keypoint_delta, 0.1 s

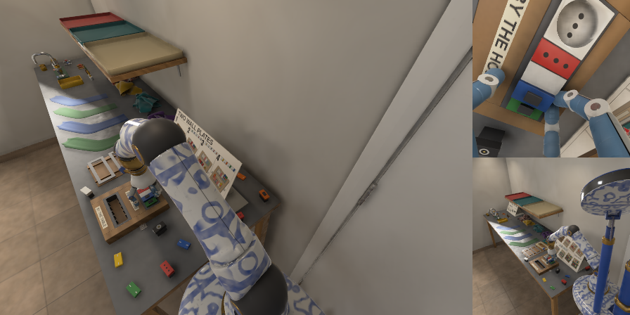R -334 693 492, 3 100 4, 77 -5 64, 42, tips 0 -68 146, 8 6 146, -8 6 146. Base. Head -39 45. Camera 742, 0 70 71, 100 0 0

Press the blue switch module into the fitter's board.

R503473502503500503496501497t500500500i500498500m500498500 B500500500
